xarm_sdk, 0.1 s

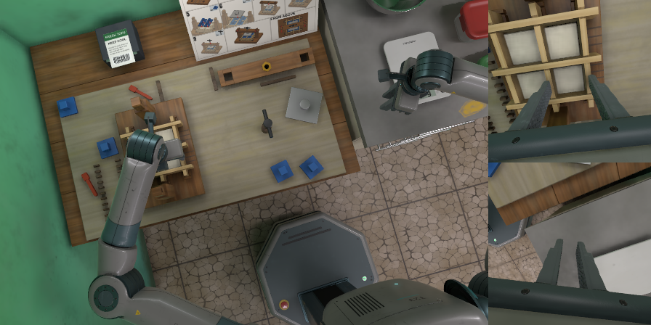R 594 -241 165, 0 0 -100, 84 -53 0, 24. L 631 413 102, 0 0 -100, -6 -100 0, 67. Base. Camera 452 236 1199, 9 -3 -100, -30 -95 0
right.set_servo_cartesian([593.8, -241.1, 164.8, -179.7, -0.1, 57.7])
right.set_gripper_position(161)
left.set_servo_cartesian([631.4, 412.9, 101.5, 179.8, 0.1, -3.4])
left.set_gripper_position(442)
base.move(0.0, 0.0, 0.0)

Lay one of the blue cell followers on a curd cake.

right.set_servo_cartesian([593.9, -241.3, 164.8, -179.6, 0.0, 57.7])
left.set_servo_cartesian([620.7, 385.9, 121.2, 179.7, 0.1, -2.4])
left.set_gripper_position(489)
base.move(0.0, 0.1, 0.0)
